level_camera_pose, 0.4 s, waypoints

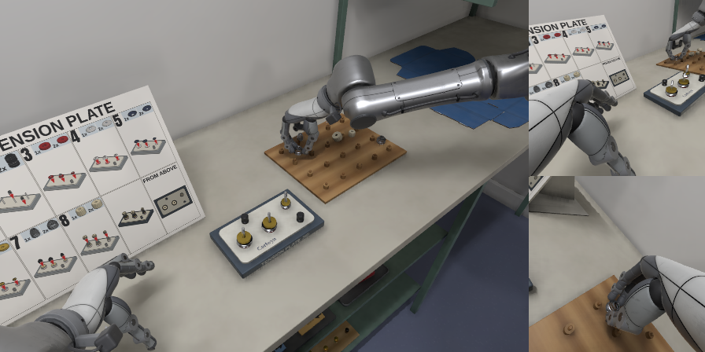R 65 557 701, 0 100 0, -87 -1 50, 16, tips 16 33 134, 26 66 135, 7 66 135, -11 44 64. L -206 523 277, 38 89 26, 31 14 -94, 104, tips 9 10 133, 25 -112 135, 6 -113 135, -11 -113 131. Base. Camera 601, -3 68 73, 100 4 0
R516639425500600500413499550016t500500500i500500500m500500500r500500500 L449631319538589526531514406104t500500500i500500500m500500500r500500500 B500500500

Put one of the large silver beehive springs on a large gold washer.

R515623422500600500413500549002t501506498i499498499m500498499
